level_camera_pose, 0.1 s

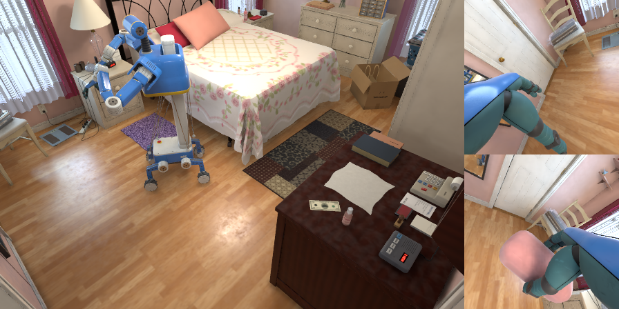R -1073 1131 2295, 0 100 0, -98 0 -18, 64, tips 15 7 125, 21 86 126, 5 87 125. L -1016 1112 1954, 0 100 0, 98 0 18, 96, tips 15 12 123, 21 -106 124, 4 -106 125. Base. Camera 2121, -1 66 76, 100 2 0
R232783824500600500402500482064t500500500i500500500m500500500 L246778739500600500598500518096t500500500i500500500m500500500 B500500500

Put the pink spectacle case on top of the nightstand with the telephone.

R232783824500600500402500482049t501527497i499483498m499490498 B540455436
